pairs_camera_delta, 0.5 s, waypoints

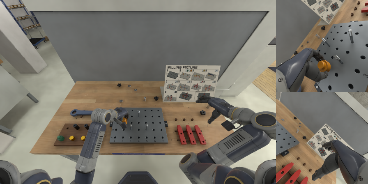R 355 102 542, -7 46 89, -23 -87 43, 96, tips 15 -12 123, 21 106 124, 4 106 125, -13 107 122, -28 104 102. L -95 189 669, 0 70 72, -50 62 -60, 37, tips 15 -20 124, 24 -72 125, 6 -71 125, -10 -42 56, -22 -41 51. Base. Head 0 46. Camera 1530, 0 -70 -72

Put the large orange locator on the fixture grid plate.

R: position x=+0 y=+0 z=+0 thumb thumb_x=+0 thumb_y=+0 thumb_z=+0 index index_x=+0 index_y=+0 index_z=+0 middle middle_x=+0 middle_y=+0 middle_z=+0 ring ring_x=+0 ring_y=+0 ring_z=+0 little little_x=+0 little_y=+0 little_z=+0 | L: position x=-2 y=-2 z=+8 rotation rx=-0.1 ry=+0.3 rz=-0.3 grip=-15 thumb thumb_x=+1 thumb_y=-16 thumb_z=-3 index index_x=-1 index_y=+9 index_z=-1 middle middle_x=+0 middle_y=+8 middle_z=-2 ring ring_x=+0 ring_y=+0 ring_z=+0 little little_x=+0 little_y=+0 little_z=+0 | base forward=+0 left=+0 turn_left=+0.0
